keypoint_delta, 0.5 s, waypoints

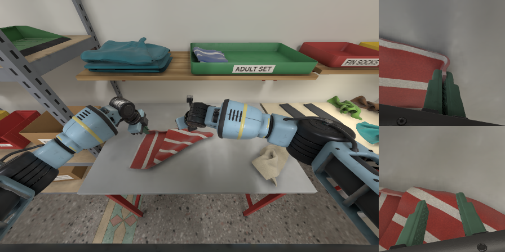R -24 441 446, -27 77 58, 90 -1 43, 40. L -226 501 448, 17 95 25, 0 -25 97, 3. Base. Head 0 46. Camera 1299, 0 72 70, 100 0 0

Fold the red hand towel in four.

R447509483520505507516505492 L476506501539491494539489503 B500500500 E500500
